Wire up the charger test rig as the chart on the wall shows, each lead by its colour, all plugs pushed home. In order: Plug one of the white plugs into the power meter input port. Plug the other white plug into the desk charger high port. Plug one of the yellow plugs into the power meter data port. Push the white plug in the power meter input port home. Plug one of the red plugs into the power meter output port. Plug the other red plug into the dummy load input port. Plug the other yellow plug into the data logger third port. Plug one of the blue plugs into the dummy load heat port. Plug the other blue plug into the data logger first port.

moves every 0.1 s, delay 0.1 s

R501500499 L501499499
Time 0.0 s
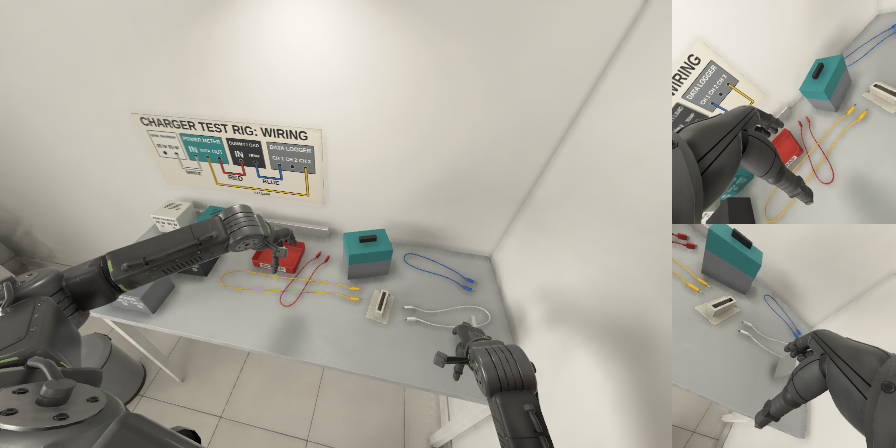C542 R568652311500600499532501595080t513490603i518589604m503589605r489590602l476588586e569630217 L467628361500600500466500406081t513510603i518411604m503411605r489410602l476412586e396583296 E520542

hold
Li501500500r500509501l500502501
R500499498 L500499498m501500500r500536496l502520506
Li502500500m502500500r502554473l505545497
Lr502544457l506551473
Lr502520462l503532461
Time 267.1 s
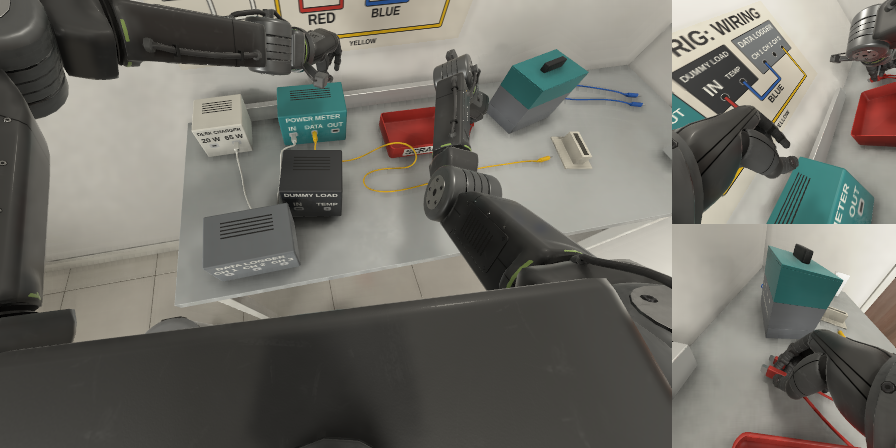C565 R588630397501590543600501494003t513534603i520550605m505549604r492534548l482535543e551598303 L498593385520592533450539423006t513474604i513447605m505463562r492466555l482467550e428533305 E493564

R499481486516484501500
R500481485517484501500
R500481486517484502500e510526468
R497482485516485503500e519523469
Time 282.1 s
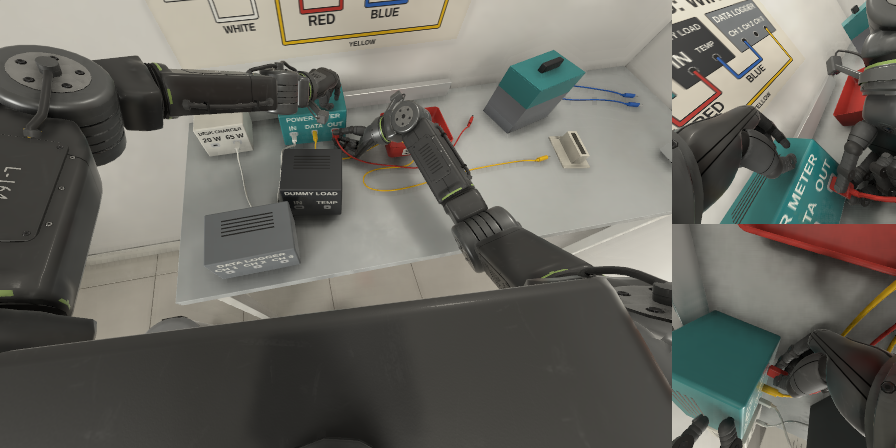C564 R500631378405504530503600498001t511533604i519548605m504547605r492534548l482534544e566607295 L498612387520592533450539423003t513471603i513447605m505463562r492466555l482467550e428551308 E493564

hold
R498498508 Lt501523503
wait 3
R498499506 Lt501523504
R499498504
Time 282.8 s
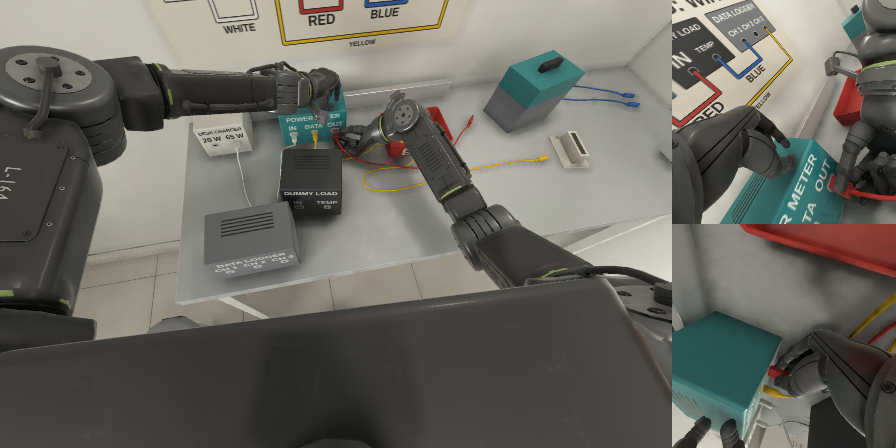C564 R500631378405504530503600498001t510534603i519548605m504548605r492534548l482534544e565607296 L498612387520592533450539423003t512471602i513447605m505463562r492466555l482467550e427552309 E493564

R499498502
R500499500 Lt502523503
R500499498
R500500498 Lt501524503
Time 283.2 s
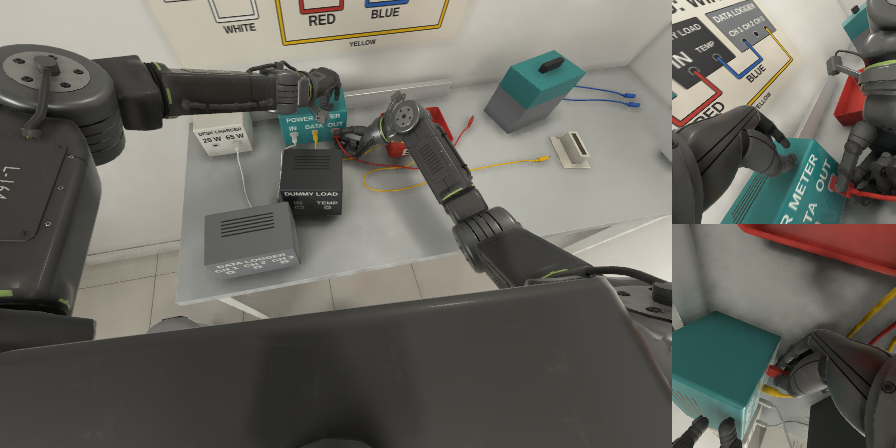C564 R500631377405504530503600498001t511534603i519548606m504548605r492534548l482534544e566607294 L498612386521592533450539423003t513471603i513447605m505463562r492466555l482467550e428551308 E493564

R500500498
hold
hold
Lt499525502
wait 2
Lt499525503
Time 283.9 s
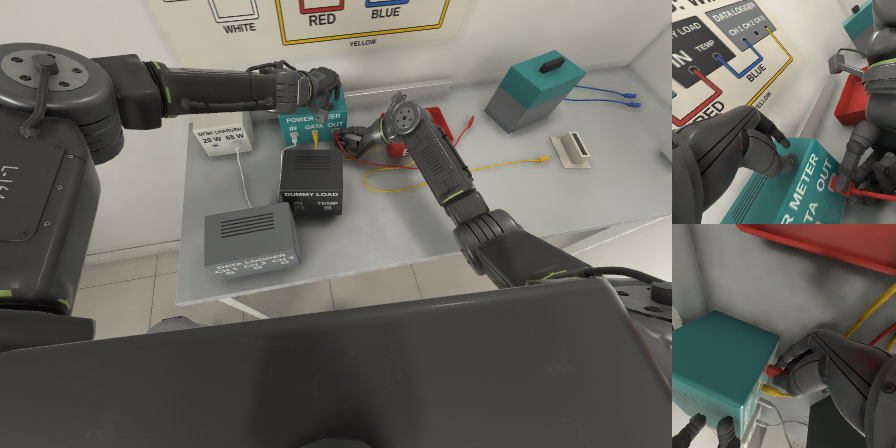C564 R501631376405503530503600499002t513534604i519548606m504548605r492534548l482534544e567608293 L498612386521592533450539423003t514471603i513447605m505463562r492466555l482467550e428551308 E493564

Rt504530483i497481492m500484491r500501500l500501500
R500500500t502517492i499490496m500491495r500500503l500500502
R499499501t500500499i500500499m501500499r499501505l500499505 Lt499524503
Rt500494501i500503499m501504500r500499506
Rt500494501i500503499
Rt500494501m500502500r500500502l500500502 Lt499523503
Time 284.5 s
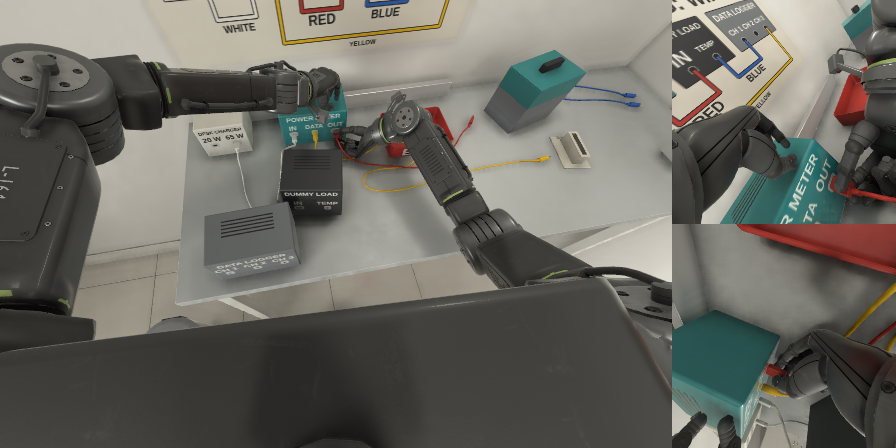C564 R500630377405503530503600499006t513532604i520551605m505550605r491535552l482533548e567608293 L498612386521592533450539423003t513471603i513447605m505463562r492466555l482467550e428551308 E493564

Rt500498500r500500502l500500502
hold
R502501501 L501511500
R505501500m500499500l501500500 L502505500
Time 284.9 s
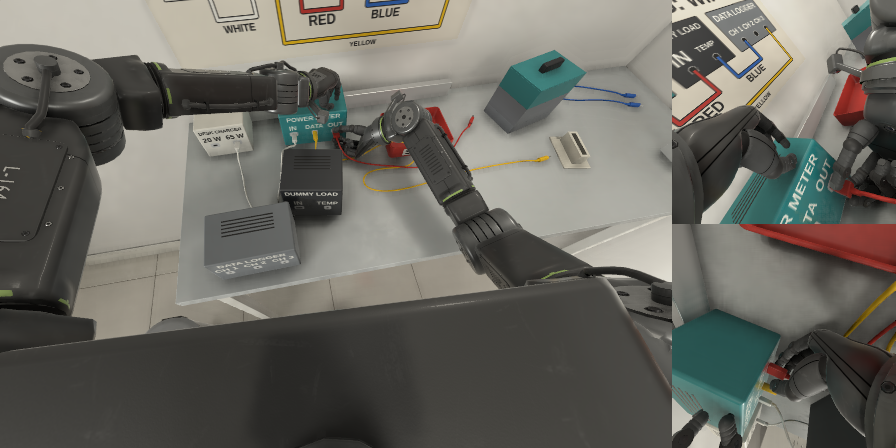C564 R500630377405503530503600499013t513527604i520552605m505552605r492534555l482533550e567608294 L498612386521592533450539423003t513471602i513447605m505463562r492466555l482467550e428551308 E493564

R510501500i500499500 L502495500t499522503
R516495499 L502480498500501501500
R520486499 L501467493501502503500t500512503
R522469498e524489504 L500468482503506506500t500496500i500502500
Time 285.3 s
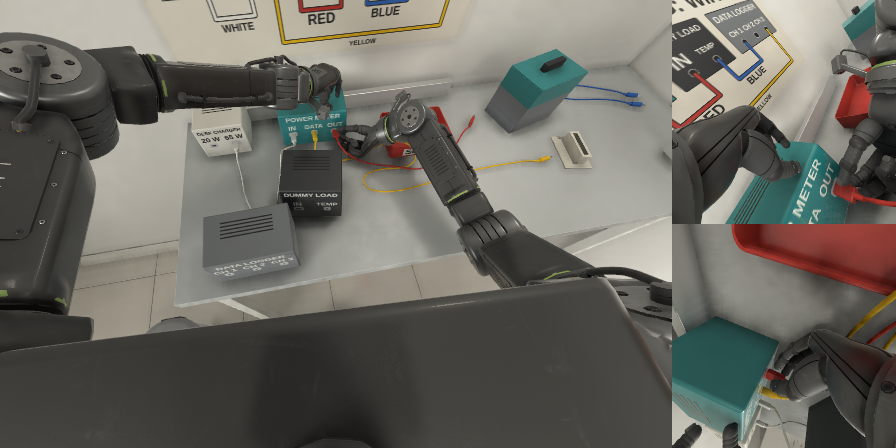C565 R504630375405504530503600498012t513527604i520552605m505552606r492534556l482533550e568608291 L499609385520592532449538423018t512486605i513447605m505463562r492466555l482467550e427548306 E493564

R522456497500500499500m500499499e531481508 L500478472504511510500t501479496i501510497m500500498r500500498l501500499
R529458497500501494500e539473510 L500491465505514514500t500489498i500500501m501500500r500500501l501500500
R536468497500501489500t500499500i500501500m500501500e543468509 L501497463505515516500t500492498i500502499m500500499r500499500
R545481497500502483500e546463507 L502500462505516516500t501490497i501506497m500500498r500499498l500500499
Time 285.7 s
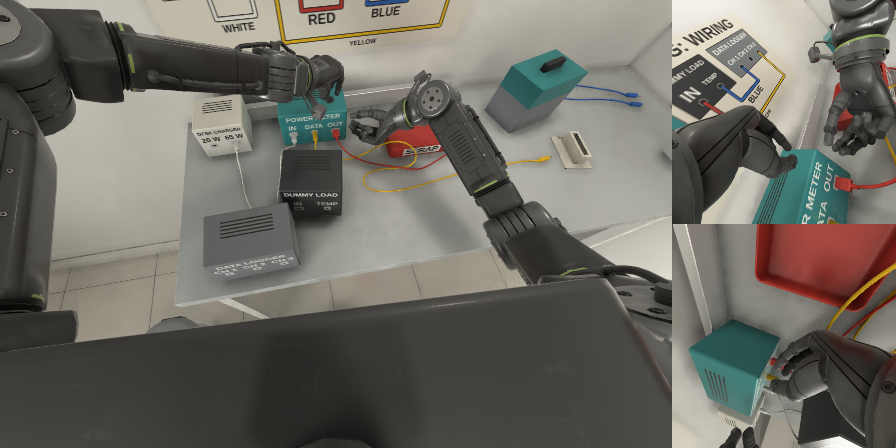C564 R514616375405509531509600498012t513527604i520552605m505552605r492534556l483533550e582600293 L499602375512593536434534433002t513472603i513451605m506464562r492466555l482467550e424536304 E493564

R550489496500502480500t500498500e545460505 L502501461505516516500t500500501i500498501m499500501r500500501l500500501
R553493496499503478500t500499500m500501500e542457504 L501501460505516516500t500501500i500501500m500500501r500501500l500501500
R554494496499503477500t500499500i500501500m500501500e537457502 L500502460505516516500t499505502i499495502m500500502r500500501l500500501
R554494496499503477500e533457501 L501502461505516516500t500502501
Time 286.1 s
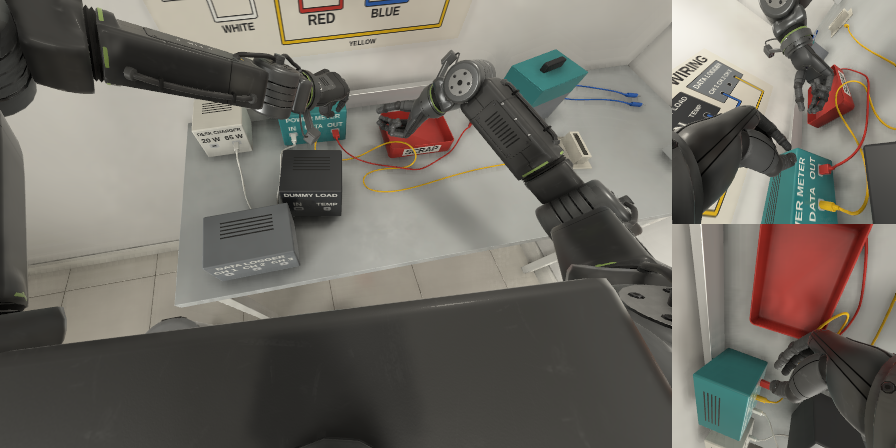C564 R529614375410528534529596498014t513526604i520552605m505553605r492534556l483533550e594590294 L499602364503592540419526447000t513470603i514453604m505464562r492466555l482467550e423531303 E493564

R553495496500503477500t500499500i500502500m500501500e528459500 L501502461505516517500
R553496497500503477500m500501500e523461500 L501503461505516517500t500497499i500503499
R553496499499503477500t500498500m500501500e518464499 L500503461505516517500t500499500i500501500
R552496500499503477500t500499500m500501500e514467500 L500504461504516516500t500496499i500503499m500500499e509483496
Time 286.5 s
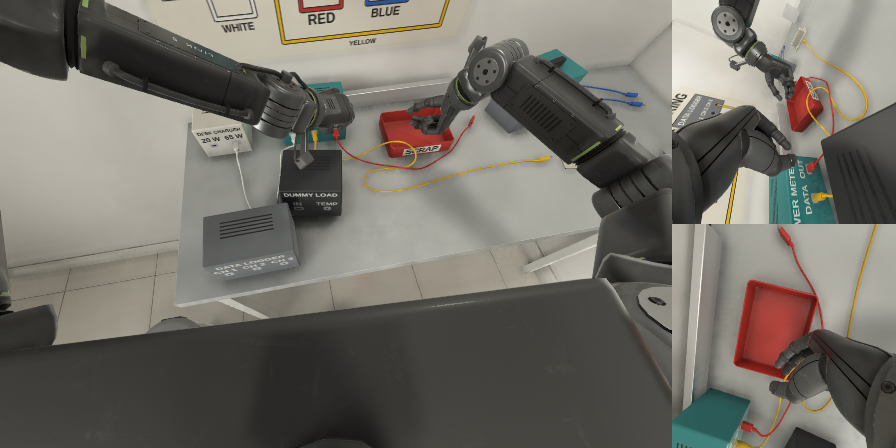C564 R550613374424554537556583496017t513525604i520554605m505554605r492534556l483533550e606573293 L500603350493588547406510467000t513470604i513452605m505463563r492466555l482467550e425521301 E493564

R550495500499503477500t500499500i500501500m500501500e511469500 L499504461504516516500t500500501i500499501m500500499e505489497
R549496499500503477500t500499500m500501500e509472499 L500503462505516516500t500497499i500502499e503494498
R550495498500503476500i500501500m500501500e508474498 L501502462505516516500t501492497i501508497m500500498r500500498l500500498e504495499
R550494495500504476500m500501500e508475497 L501502462505516517500t500499500i500501500m500500501r500501500l501500500e505497500
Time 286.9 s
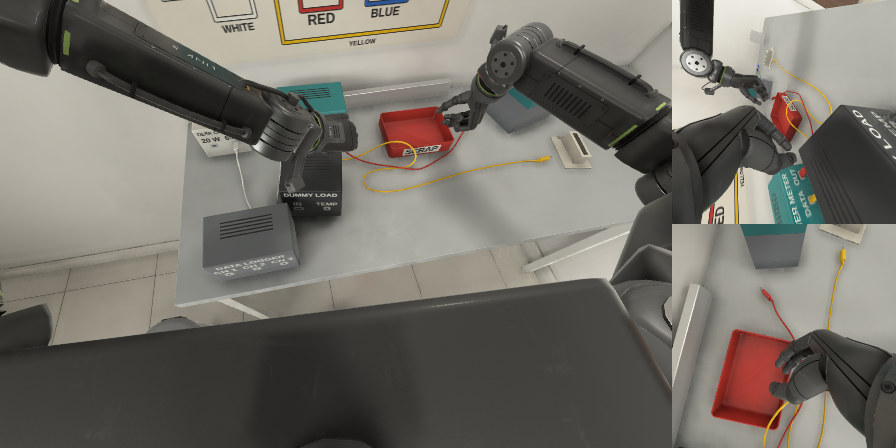C564 R566613374440570539573568493019t512524604i520555605m505555605r492534556l483533550e610565293 L500604339487583553402496483000t513468604i514453604m505463562r492466555l482467550e426518300 E493564

R550492494500504477500t500498500i500501500m500502500e507477497 L501501462505515516500t501495499i501504499m500500499r500500499l500500499e505498500
R549493494500504477500t500499500m500501500e505479497 L500501461505515516500t500503501i500497501m500500501r500500501l500500501e505500501
R549494495499503477500t500498500i500502500m500501500e504481498 L500501460505516516500t501495498i501505498m500500499r500500499l500500499e505503502
R549495497499503476500e502480500 L500501461505516516500t499503501i499498501m500500501r500500501l500500501e506505504
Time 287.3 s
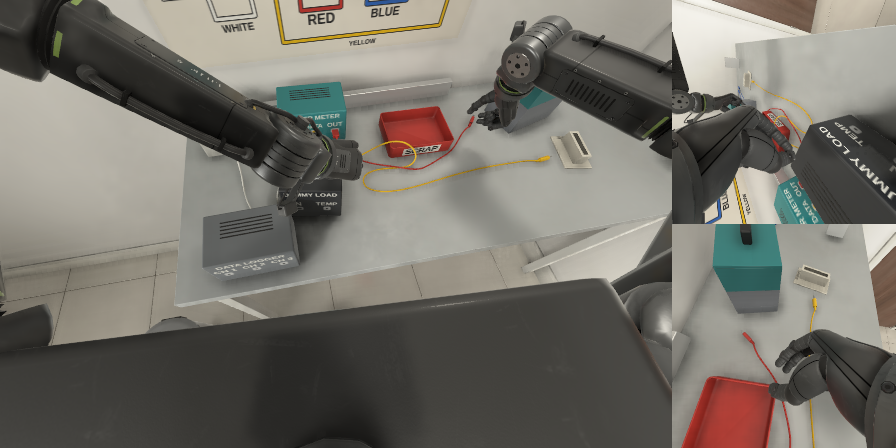C564 R586611373465584541590543490022t512522604i520557605m505557605r492534556l483533550e613555291 L500604325481576562403475501000t513466603i514455604m505463561r492466555l482467549e427517300 E493564

R549495498500503477500m500501500e500480501 L500502462505516516500t500498500i500502500e507508505
R545495499500503478500e499482502 L500506466505514515500t499502501i499497501e509512508
R539496499500503481500e498486503 L499512471504512513500t501495499i501504499e509519510
R529497499500502485500e497490504 L500522481503509509500t501487495i502513495m500500498r500500498l500500498e505535513
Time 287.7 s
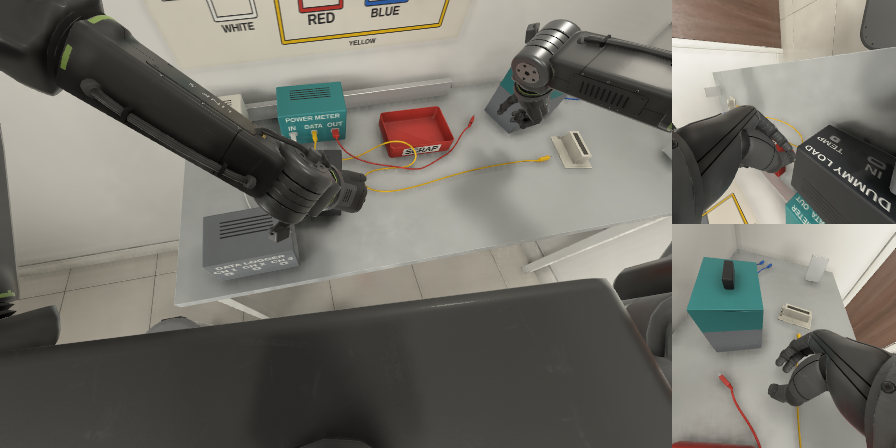C564 R603610373488590542597519486024t512521604i520558605m505558605r492534556l483533550e613549291 L500606314480569570411458516000t513466604i514454605m505463562r492466555l482467550e430521302 E493564

R519498499500501490500 L499532491t500499500i500501500m500500501r499500500l501500500e496550514
R509499500500501494500 L498540499501502502500t500503501i500497501m500500501r500500501e489562512
R503499500 L497542504l500500501e485566507
L498539506
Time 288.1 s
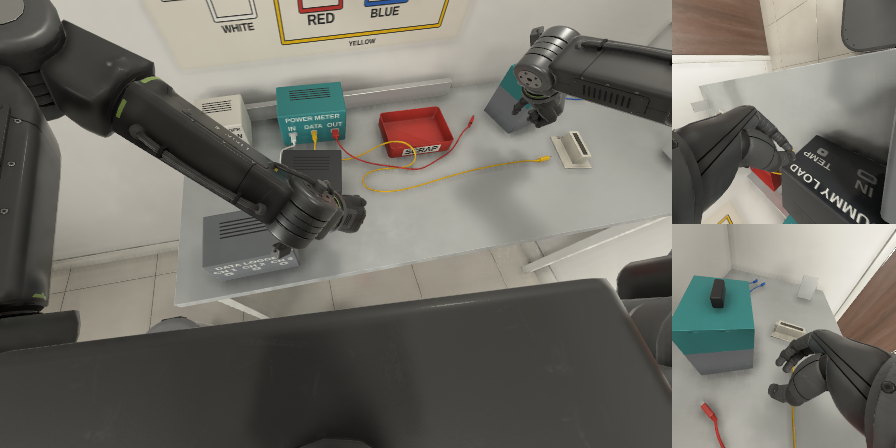C564 R608610373496591542598511485024t512521604i520558605m505558605r492534556l483533550e613547291 L500616312480567572414454519000t513466604i514454605m505463562r492466555l482467550e429534306 E493564

L499532508
L500523507
L500515505
hold
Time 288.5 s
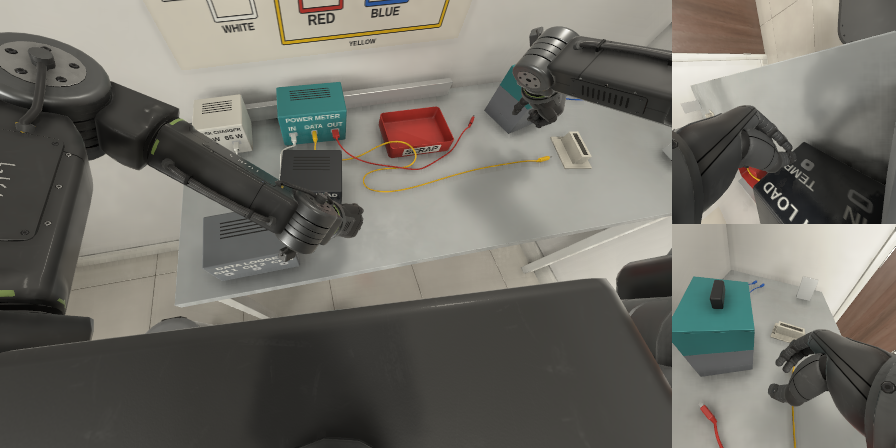C564 R608610373497591542598510485024t512521604i520558605m505558605r492534556l483533550e613547291 L500627315480567572414453519000t513467604i514453605m505463562r492466556l482467550e427549307 E493564

L499503501
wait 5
R499498498
R498498497
hold
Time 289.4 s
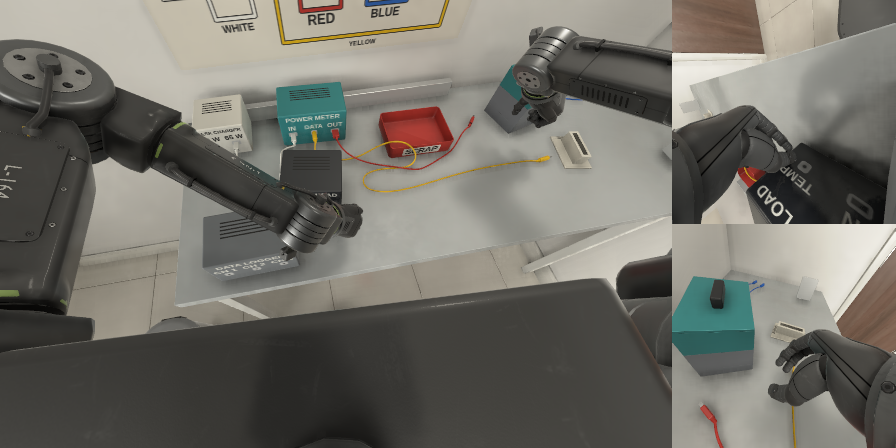C564 R608610373497591542598510485024t512521604i520558605m505558605r492534556l483533550e613547291 L500628316480567572414453519000t513467604i514453605m505463562r492466556l482467550e427550306 E493564

hold
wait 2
L500500501
L500500504
L501499507
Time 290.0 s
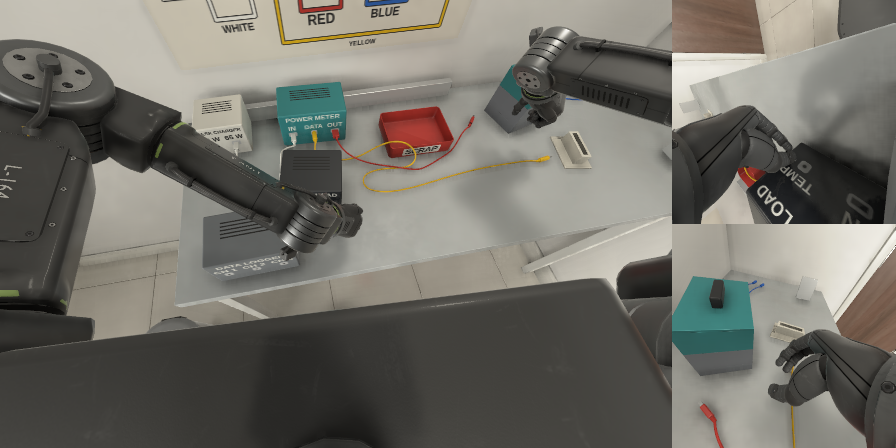C564 R608610373497591542598510485024t512521604i520558605m505558605r492534556l483533550e613547291 L500628316480567572414453519000t513467604i514453605m505463562r492466556l482467550e427550306 E493564

L501498510500499500500
L501498511500498500500
L502499511500496500500
L503500514500495500500t497501500e501508500
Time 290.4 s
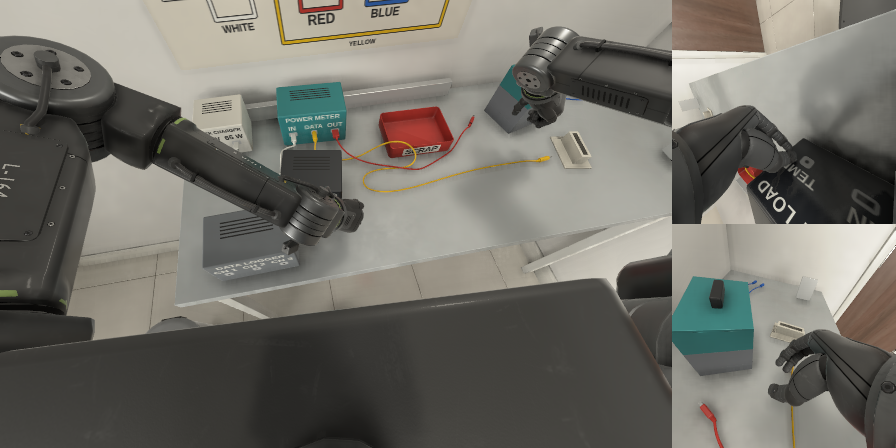C564 R608610373497591542598510485024t512521604i520558605m505558605r492534556l483533550e613547291 L500628319479567572413454518000t515467604i514453605m505463562r492466556l482467550e427549307 E493564

L503502517500494500500e501511500
L503503518500494500500t493502500i499500500e501513500
Re500499500 L503503517501494500500t492503501e501513500
L504502516501494500500t495501500i500502499r500500499e503513500
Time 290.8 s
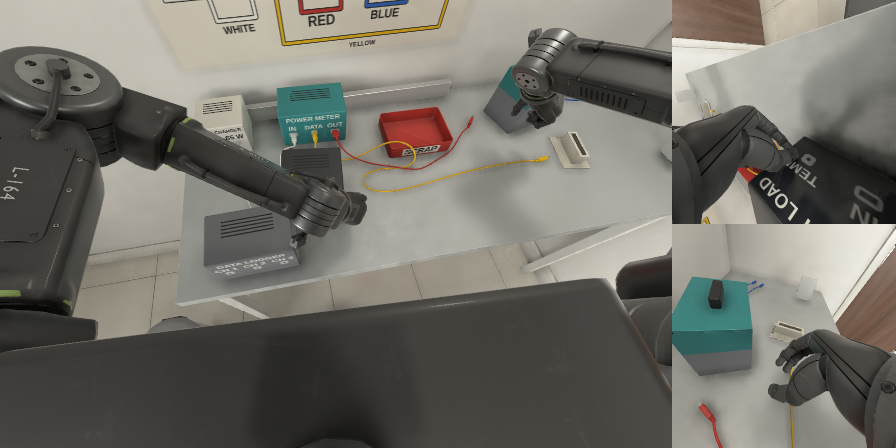C564 R608610373497591542598510485024t512521604i520558605m505558605r492534556l483533550e613547293 L502628323475567570412453513000t517465603i514454605m505463562r492466556l482467550e428552308 E493564

L503501513501495500500t496496499i501507498m500500498r500500498l500500498e501514499
L501501510t497492497i502511496m500500497r500500497l501500498e499514498
L500500507501498500500t497491496i502511495e498508499
Lt497493497i502510496m500500497r500500498l501499498
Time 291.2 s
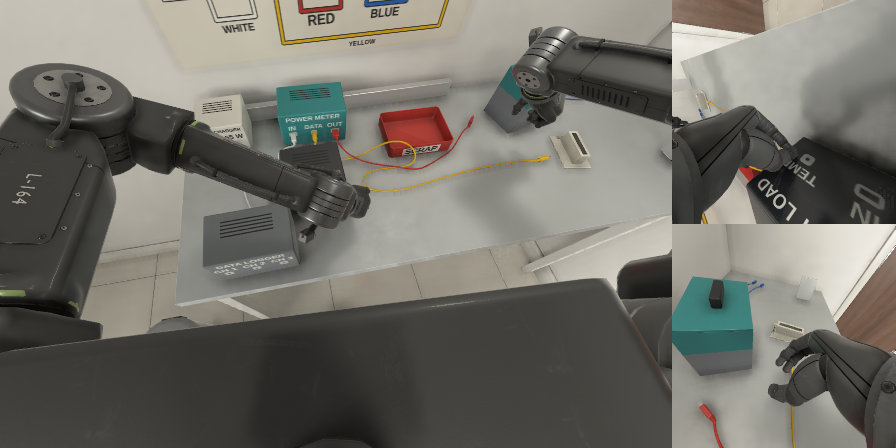C564 R608610373497591542598510485024t512521604i520558605m505558605r492534556l483533550e613547292 L503628326471567568412453508000t517464603i514456605m505463561r492466554l482467549e429556307 E493564

L498500503t496495498i501508497r500500498
Lm500500497r500500498l500500498
Lr500500498l500500498
Lm500500497r500500498
L498500499t497496499i501507498r500500498l500500498
